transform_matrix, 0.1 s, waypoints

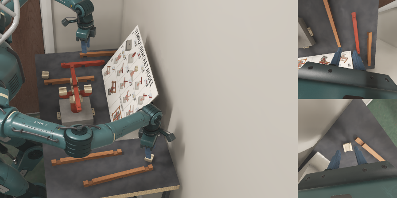R 607 -280 902, 9 -6 -99, -54 -84 0, 42. L 431 251 994, 2 -2 -100, 43 90 -1, 34. Base. Camera 233 -1152 2200, 24 64 -73, 96 -24 11
right matrix: 0.838 -0.539 0.087 0.607 -0.536 -0.842 -0.056 -0.280 0.104 0.001 -0.995 0.902; gripper: 0.042
left matrix: -0.904 0.427 0.021 0.431 0.427 0.904 -0.022 0.251 -0.028 -0.011 -1.000 0.994; gripper: 0.034
base: 0.000 0.000 0.000

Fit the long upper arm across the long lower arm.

right matrix: 0.840 -0.536 0.084 0.607 -0.533 -0.844 -0.050 -0.280 0.098 -0.003 -0.995 0.903
left matrix: -0.978 0.209 0.010 0.442 0.209 0.978 -0.004 0.284 -0.010 -0.002 -1.000 0.953
base: 0.001 0.000 0.000
